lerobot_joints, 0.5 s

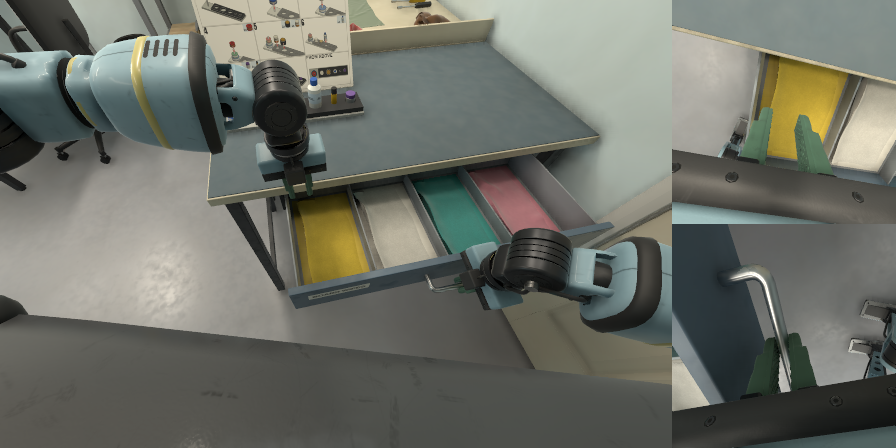R joints 87 60 -84 126 -126 74 -40, 410 -251 715, 17 5 -98, -93 -31 -17, 12. L joints 125 29 -102 100 87 -78 89, 530 114 847, 10 -1 -100, 31 -95 4, 25. Torso joints 357. Base. Head 6 57. Camera 201 7 1244, 54 5 -84, 10 -100 0
{"right_j1.pos": 86.8, "right_j2.pos": 60.5, "right_j3.pos": -84.3, "right_j4.pos": 125.8, "right_j5.pos": -125.6, "right_j6.pos": 74.2, "right_j7.pos": -39.8, "right_grip.pos": 11, "left_j1.pos": 125.2, "left_j2.pos": 29.3, "left_j3.pos": -101.6, "left_j4.pos": 99.7, "left_j5.pos": 87.3, "left_j6.pos": -77.9, "left_j7.pos": 88.7, "left_grip.pos": 23, "t1.pos": 356.5, "forward.pos": 0.0, "left.pos": 0.0, "turn_left.pos": 0.0, "pan.pos": 5.7, "tilt.pos": 57.3}

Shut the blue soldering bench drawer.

{"right_j1.pos": 86.7, "right_j2.pos": 55.9, "right_j3.pos": -82.4, "right_j4.pos": 119.7, "right_j5.pos": -130.6, "right_j6.pos": 70.0, "right_j7.pos": -39.9, "right_grip.pos": 8, "left_j1.pos": 125.2, "left_j2.pos": 29.3, "left_j3.pos": -101.6, "left_j4.pos": 99.7, "left_j5.pos": 87.3, "left_j6.pos": -77.8, "left_j7.pos": 88.7, "left_grip.pos": 23, "t1.pos": 356.6, "forward.pos": 0.1, "left.pos": -0.1, "turn_left.pos": 0.0, "pan.pos": 5.8, "tilt.pos": 57.2}
